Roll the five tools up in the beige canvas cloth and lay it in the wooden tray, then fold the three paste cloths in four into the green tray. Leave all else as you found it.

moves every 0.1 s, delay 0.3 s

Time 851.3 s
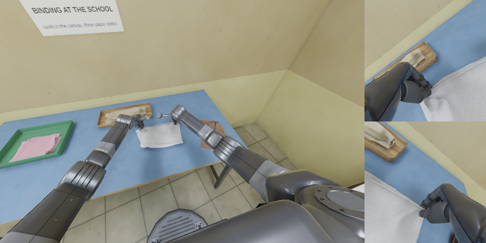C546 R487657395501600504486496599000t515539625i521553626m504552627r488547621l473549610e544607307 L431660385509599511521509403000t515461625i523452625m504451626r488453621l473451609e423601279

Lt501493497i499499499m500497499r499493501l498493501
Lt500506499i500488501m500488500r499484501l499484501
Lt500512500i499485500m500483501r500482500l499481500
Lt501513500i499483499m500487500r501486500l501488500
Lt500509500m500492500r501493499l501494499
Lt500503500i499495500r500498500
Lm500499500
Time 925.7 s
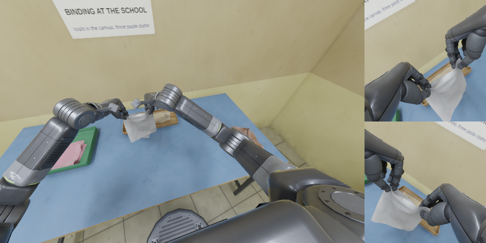C546 R458600360472595512455476586000t514540624i523552626m505556624r488557621l473550610e550601312 L433601349520595524507523403001t513461624i521448626m504443624r488441621l473451609e385594255

hold
hold
hold
hold
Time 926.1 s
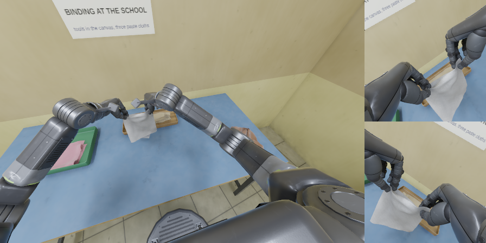C546 R458600360472595512455476586000t514540624i523552626m505556624r488557621l473550610e550601312 L433601349520595525507524403001t513461624i521448626m504443624r488441621l473451609e385594255

hold
hold
hold
hold
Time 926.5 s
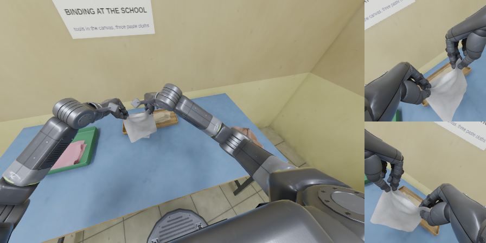C546 R458600360472595512456476586000t514540624i523552626m505556624r488557621l473550610e550601312 L433601349520595525507524403001t513461624i521448626m504443624r488441621l473451609e385595255

hold
hold
hold
hold
hold
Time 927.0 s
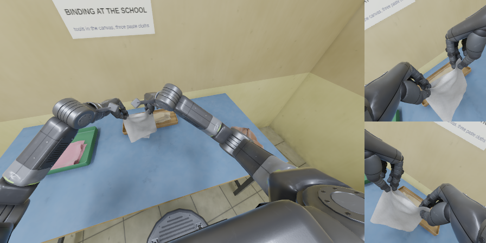C546 R458600360472595512455476586000t514540624i523552626m505556624r488557621l473550610e550601312 L433601349520595525507524403001t513461624i521448626m504443624r488441621l473451609e385595255

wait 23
B500502500
B501508500
B502516500
B502524500
B502531500
B503538500
B504544500
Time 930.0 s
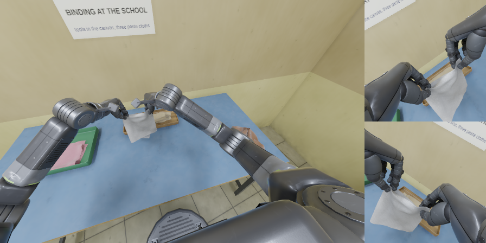C546 R458600360472595512456476586000t514540624i523552626m505556624r488557621l473550610e547601312 L433601349519595524507524403001t513461624i521448626m504443624r488441621l473451609e382594254

B505549500
B505555500
B505559500
B505563500
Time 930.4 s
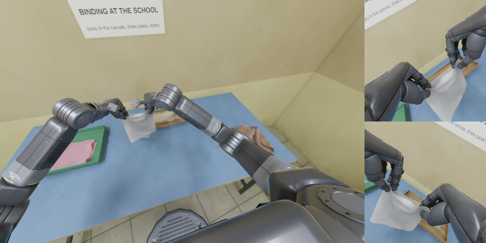C546 R458600360472595512456476586000t514540624i523552626m505556624r488557621l473550610e547601312 L433601349519595525507524403001t513461624i521448626m504443624r488441621l473451609e381595254

B506565500
B506568499
B506568499
B506568500
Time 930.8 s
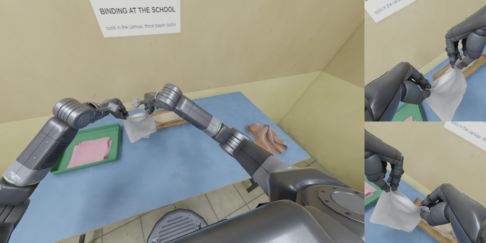C546 R458600360472595512456476586000t514540624i523552626m505556624r488557621l473550610e546601312 L433601349519595525507524403001t513461624i521448626m504443624r488441621l473451609e381594254

B506566500
B506566500
B505562500
B505559500
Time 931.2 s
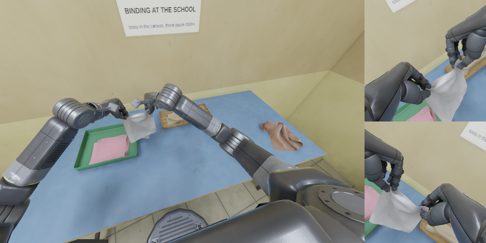C546 R458600360472595512455476586000t514540624i523552626m505556624r488557621l473550610e547601312 L433601349520595525507524403001t513461624i521448626m504443624r488441621l473451609e381595254

B505555500
B505549500
R504500500500500500500 B504544500
B503537499
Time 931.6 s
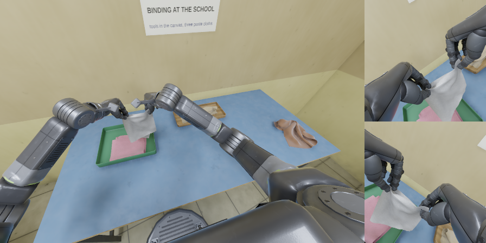C546 R458600360472595512455476586000t514540624i523552626m505556624r488557621l473550610e548601312 L433601349520595525507524403001t513461624i521448626m504443624r488441621l473451609e383595255

B502531499
B502523500
B502515501
B501507500
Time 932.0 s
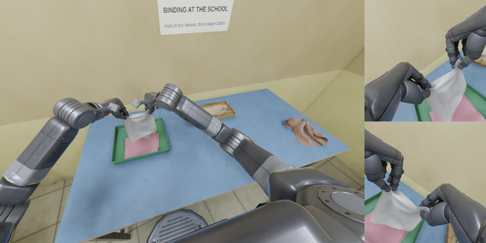C546 R459600360472595512456476586000t514540624i523552626m505556624r488557621l473550610e550601312 L434601349520595525507524403001t513461624i521448626m504443624r488441621l473451609e384595255

hold
R504499500
hold
hold
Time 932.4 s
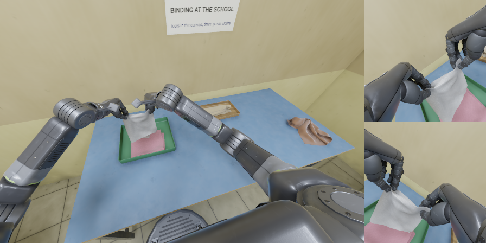C546 R459600360472595512456476586000t514540624i523552626m505556624r488557621l473550610e551601312 L434601349520595525507524403001t513461624i521448626m504443624r488441621l473451609e386595255

hold
hold
hold
hold
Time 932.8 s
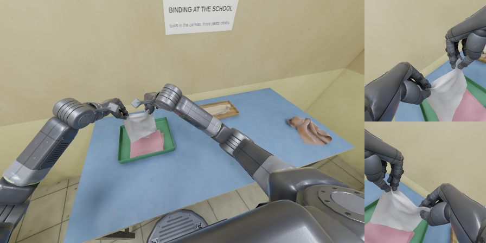C546 R458600360472595512456476586000t514540624i523552626m505556624r488557621l473550610e550601312 L433601349519595525507524403001t513461624i521448626m504443624r488441621l473451609e384594255

R502499499 L502499499
R501499499500500500500
hold
hold
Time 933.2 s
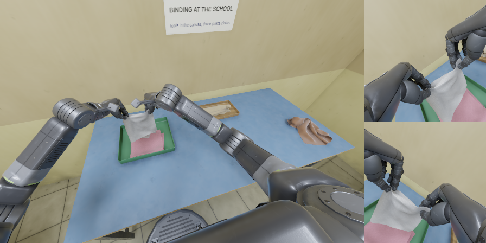C546 R458600360472595512456476586000t514540624i523552626m505556624r488557621l473550610e550601312 L433601349520595525507524403001t513461624i521448626m504443624r488441621l473451609e385595255

hold
hold
hold
hold
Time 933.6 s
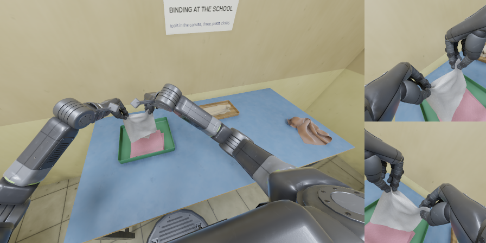C546 R458600360472595512456476587000t514540624i523552626m505556624r488557621l473550610e550601312 L433601349520595525507524403001t513461624i521448626m504443624r488441621l473451609e385595255

hold
hold
hold
hold
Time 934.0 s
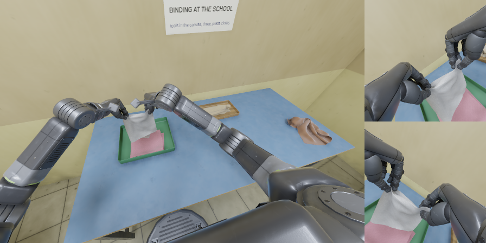C546 R458600360472595512456476587000t514540624i523552626m505556624r488557621l473550610e550601312 L433601349520595525507524403001t513461624i521448626m504443624r488441621l473451609e385595255

hold
hold
hold
L500498499
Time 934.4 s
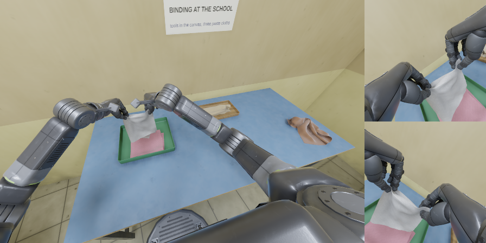C546 R458600360472595512456476587000t514540624i523552626m505556624r488557621l473550610e550601312 L433601349520595525507524403001t513461624i521448626m504443624r488441621l473451609e385595255

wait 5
R503497495 L501497495
R504496491501500500500 L502496491
R506495487 L504495486501500501500
R506495484501500500500 L505494483502500501500
R507494482501500501500 L505494481
R506494481502500501500 L505493481
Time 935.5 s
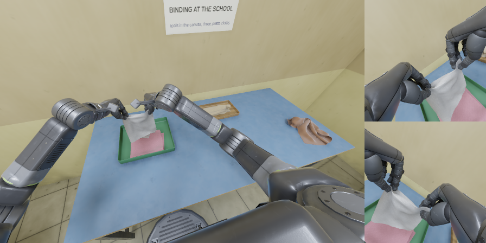C546 R458600358472595512456476586000t514540624i523552626m505556624r488557621l473550610e550601312 L434601348520595525507524403001t513461624i521448626m504443624r488441621l473451609e384595254

R507493481 L505493482501500500500
R507493480 L506493482501500501500
R507494481501499500500 L506493481501500501500
R506494481 L506493481501500501500
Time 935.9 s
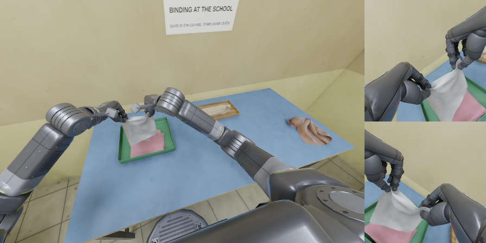C546 R460597351471595515456473586000t514540623i523552626m505556624r488557621l473550610e552603311 L436599341519594527507526404001t513461624i521448626m504443624r488441621l473451609e382595250

R506494483501500500500 L504494483
R505495485501500500500 L503495485501500500500
R504497489 L502496489
R503498492 L502497492
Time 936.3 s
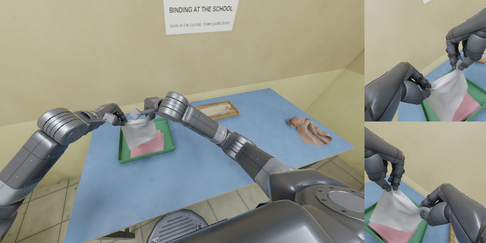C546 R462595344471594516456472585000t514540623i523552626m505556624r488557621l473550610e553604310 L438596334518594528507527404001t513461624i521448626m504443624r488441621l473451609e381595248

L501497496500499501500
L501498498
hold
hold
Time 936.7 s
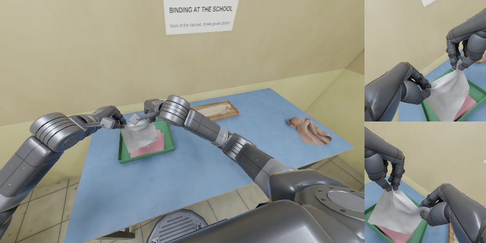C546 R463594340471594516456471585000t514540623i523552626m505556624r488557621l473550610e553605310 L438595331519594529507528404001t513461624i521448626m504443624r488441621l473451609e380595246

hold
hold
hold
Rt503514495i497487495
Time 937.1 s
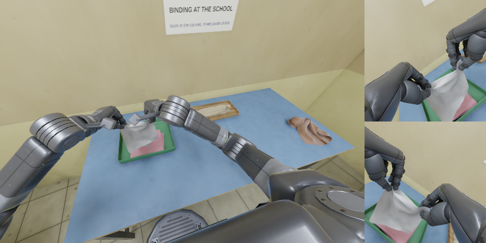C546 R463595340471594516456472585000t514540623i523552626m505556624r488557621l473550610e553605309 L438595330518594529508528404001t513461624i521448626m504443624r488441621l473451609e380595247

Rt502506497i498495498m500504501r499504501l499506500
Rt502492500i499509500m499511502r499510501l498513501
Rt502483501i499517500m500514502l499521500
Rt502481501i499518500r500510500l501517500
Rt500487501i500513499m500506500r500507500l501510499
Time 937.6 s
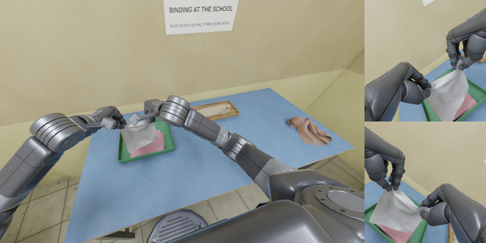C546 R463595340471594516456472585001t513540623i522553626m504558624r488559621l472553610e553605309 L438595330518594529508528404001t513461624i521448626m504443624r488441621l473451609e380595247

Rt500495500i500505499l501505499
Rr500502500
hold
Rt500501500
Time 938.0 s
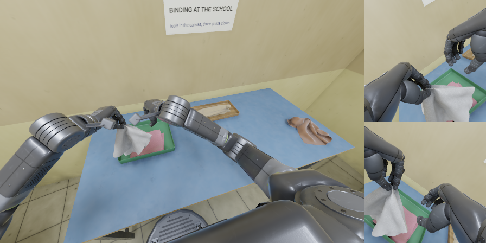C546 R463595340471594516456472585034t515522624i521571626m504571626r487571622l472572610e553605309 L438595330518594529508528404001t513461624i521448626m504443624r488441621l473451609e380595247

hold
hold
hold
hold
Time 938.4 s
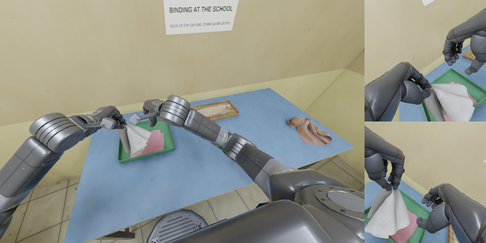C546 R463595340471594516456472585034t515522624i521571625m504572625r487572622l472574609e553605309 L438595330518594529508528404001t513461624i521448626m504443624r488441621l473451609e380595247

hold
hold
hold
hold
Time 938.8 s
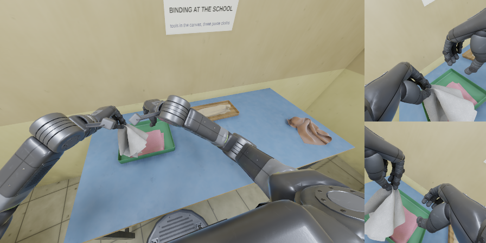C546 R463595340471594516456472585034t515522624i521571625m504572625r487572622l472574609e553605309 L438595330518594529508528404001t513461624i521448626m504443624r488441621l473451609e380595247

hold
hold
R502498499
hold
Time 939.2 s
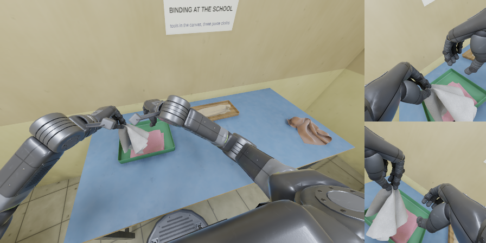C546 R463595340471594516456472585034t515522624i521571625m504572625r487572622l472574609e553605309 L438595330518594529508528404001t513461624i521448626m504443624r488441621l473451609e380595247

hold
R502499499
hold
hold
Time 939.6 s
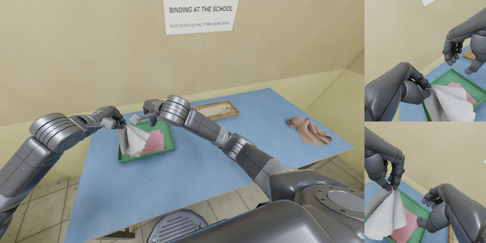C546 R463594340471594516456472585034t515522624i521571625m504572625r487572622l472574609e553605310 L438595330518594529508528404001t513461624i521448626m504443624r488441621l473451609e380595247

hold
hold
R504497500500500502500
R508494501499500504500
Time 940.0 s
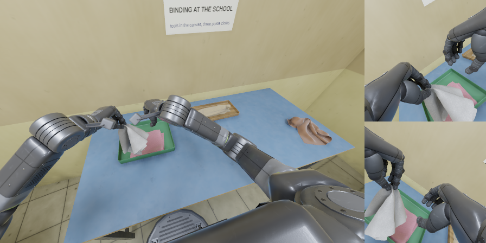C546 R464594340471594516456472585034t515522624i521571625m504572625r487572622l472574609e553605309 L438595330518594529508528404001t513461624i521448626m504443624r488441621l473451609e380595247

R513491503498501505500
R515490503497501506500
R514491503498501506500
R513492502498500505500
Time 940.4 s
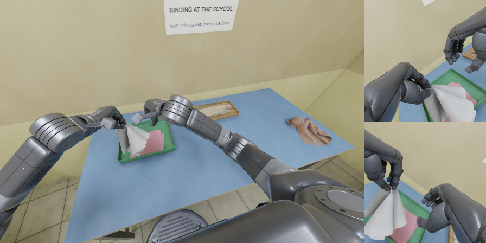C546 R465593341468593515457471585034t515522624i521571625m504572625r487572622l472574609e556605309 L438595330518594529508528404001t513461624i521448626m504443624r488441621l473451609e380595247

R510494501498500504500
R507495501
R504497501e505498501
R502498500500500501500e503497502
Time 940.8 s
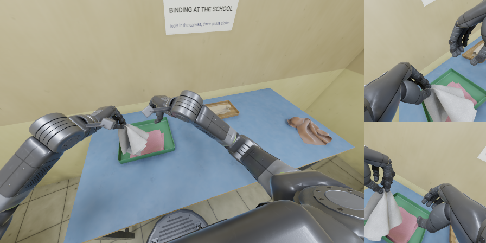C546 R469590342462592513459471587034t515522624i521571625m504572625r487572622l472574609e559606308 L438595330518594529508528404001t513461624i521448626m504443624r488441621l473451609e380595247

hold
hold
R501498499
hold
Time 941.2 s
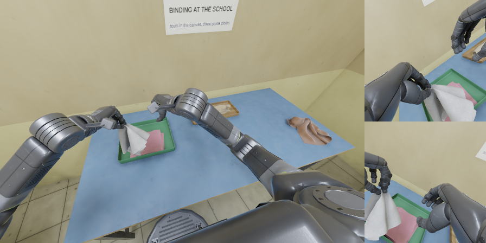C546 R471589342460591512460471587034t515522624i521571625m504572625r487572622l472574609e561606308 L438595330518594529508528404001t513461624i521448626m504443624r488441621l473451609e380595247

hold
hold
hold
hold
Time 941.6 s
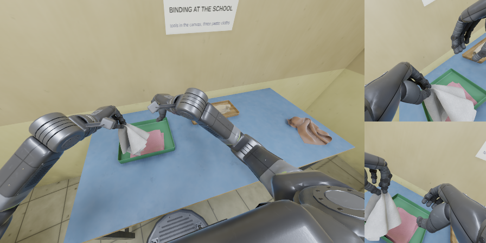C546 R471589342459591512460471587034t515522624i521571625m504572625r487572622l472574609e561605308 L438595330518594529508528404001t513461624i521448626m504443624r488441621l473451609e380595247

hold
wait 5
R502501497499502501500t500497500i500502500m500502500r500502500l500502500
R504503496498503503500t500492500i500508500m500508500r500508500l500507500
R506505493496504506500t500490500i500510500m500510500r500510500l500510500
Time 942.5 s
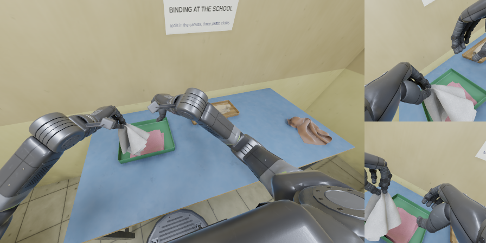C546 R471589342459591512460471587034t515522624i521571625m504572625r487572622l472574609e561605308 L438595330518594529508528404001t513461624i521448626m504443624r488441621l473451609e380595247

R508507492495505507500t500492500
R509508490494506508500
R509509491494506508500
R508509491494506508500
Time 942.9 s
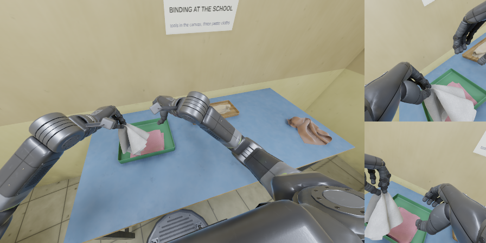C546 R473591340454588510467473590052t515514624i521581625m504581625r487581622l472583609e563609304 L438595330518594529508528404001t513461624i521448626m504443624r488441621l473451609e380595247

R508509491495506508500
R509509491495506508500
R509510490494506508500
R508509490494506507500
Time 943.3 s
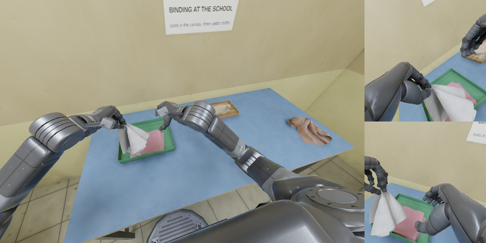C546 R475595337445583507477477595054t515512624i521582625m504582625r487582622l472584609e566615298 L438595330518594529508528404001t513461624i521448626m504443624r488441621l473451609e380595247

R505509490495506507500
R499510489496507507500
R492512487496508507500
R487513485496508507500
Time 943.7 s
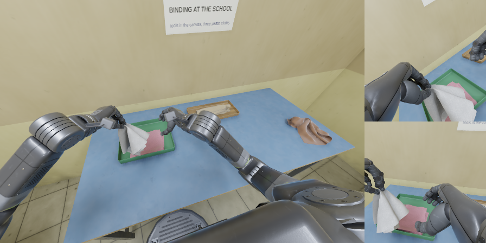C546 R478598334439579506486482597054t515512624i521582625m504582625r487582622l472584609e568619292 L438595330518594529508528404001t513461624i521448626m504443624r488441621l473451609e380595247

R484514485497509507500
R484514485497509507500
R484513485497509506500
R486511487497508505500e486509478
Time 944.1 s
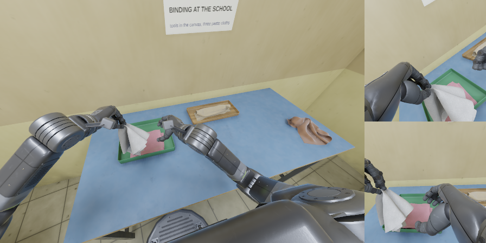C546 R474603329432573509498486599054t515512624i521582625m504582625r487582622l472584609e565625283 L438595330518594529508528404001t513461624i521448626m504443624r488441621l473451609e380595247

R487509489498506505500e492504487
R491507492499505504500e498501496
R495505495499503503500e500501500
R498502497e500500502
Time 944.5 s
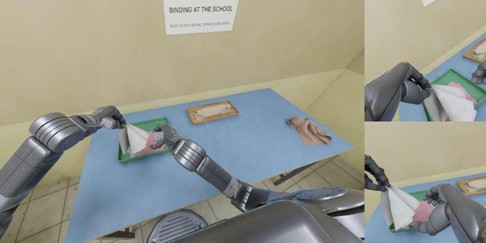C546 R468609324427567515512491599054t515512624i521582625m504582625r487582622l472584609e558631271 L438595331518594529508528404001t513461624i521448626m504443624r488441621l473451609e380595247

R500500499e500499501
Re500499501
hold
hold
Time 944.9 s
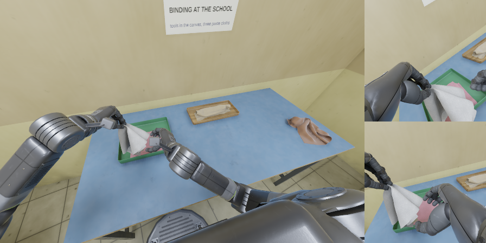C546 R466610322426565516514492599054t515512624i521582625m504582625r487582622l472584609e558631271 L438595331518594529508528404001t513461624i521448626m504443624r488441621l473451609e380595247

hold
hold
R501500501
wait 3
R498501500
R494503501
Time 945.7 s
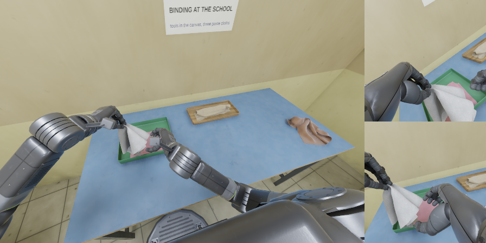C546 R466610323426565516514492599054t515512624i521582625m504582625r487582622l472584609e558631272 L438595331518594529508528404001t513461624i521448626m504443624r488441621l473451609e380595247

R490506502e496497507
R487508504e499495514
R486510504e497495512
R486510504e493499505
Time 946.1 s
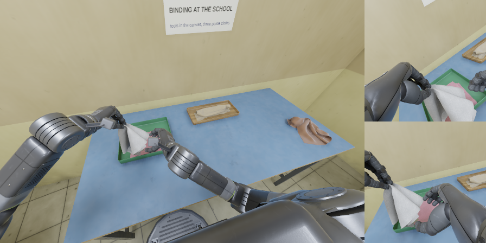C546 R463611323426565516514492599054t515512624i521582625m504582625r487582622l472584609e557631272 L438595331518594529508528404001t513461624i521448626m504443624r488441621l473451609e380595247

R487509503e491500500
R489507502e491500500
R492504501
R495503501
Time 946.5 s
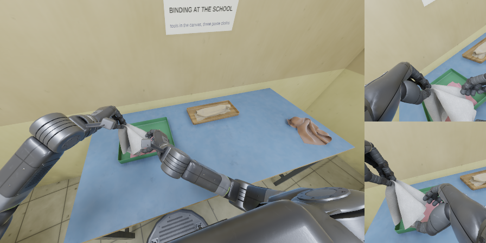C546 R458616325426565516514492599054t515512624i521582625m504582625r487582622l472584609e555630275 L438595330518594529508528404001t513461624i521448626m504443624r488441621l473451609e380595247

hold
hold
R501499500
hold
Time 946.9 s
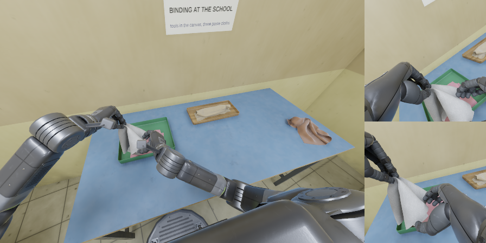C546 R455617325426565516514492599054t515512624i521582625m504582625r487582622l472584609e553630275 L438595331518594529508528404001t513461624i521448626m504443624r488441621l473451609e380595247

hold
hold
hold
Rt500504500i500497500m500496500r500497500l500496500
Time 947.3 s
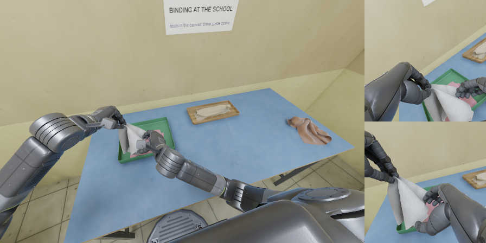C546 R455617326426565516514492599054t515512624i521582625m504582625r487582622l472584609e553630275 L438595331518594529508528404001t513461624i521448626m504443624r488441621l473451609e380595247

Rt500506500i500495500m500495500r500495500l500494500
Rm500495500
Rt500504500i500495500m500495500r500495500l500494500
Rt500504500i500495500m500495500r500495500l500494500
Ri500495500m500495500r500495500l500494500
Rt500504500i500495500m500495500r500495500l500494500
Rt500504500i500495500m500495500r500495500l500495500
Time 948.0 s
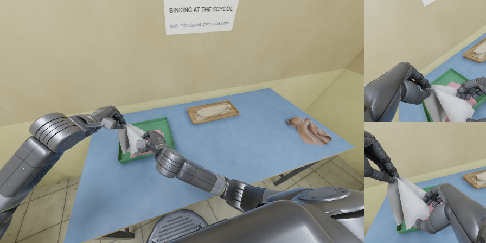C546 R455617326426565516514492599042t515518624i521576625m504575625r487576622l472577609e553630275 L438595331518594529508528404001t513461624i521448626m504443624r488441621l473451609e380595247

Rt500504500i500495500m500495500r500495500l500495500
Rt500504500i500495500m500495500r500495500l500495500
Rt500504500i500495500m500495500r500495500l500495500
Rt500504500i500495500m500495500r500495500l500495500
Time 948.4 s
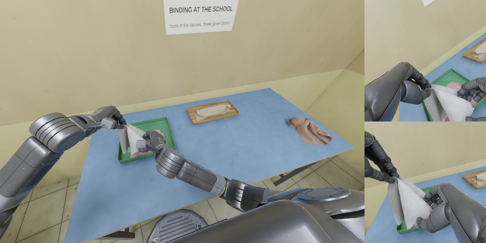C546 R455617326426565516514492599033t515522624i521570625m504570625r487571622l472570609e553630275 L438595331518594529508528404001t513461624i521448626m504443624r488441621l473451609e380595247

Rt500504500i500495500m500495500r500495500l500495500
Rt500505500i500495500m500495500r500495500l500495500
Rt500505500i500495500m500495500r500495500l501495500
Rt499505500i500495500m500495500r500495500l501495500
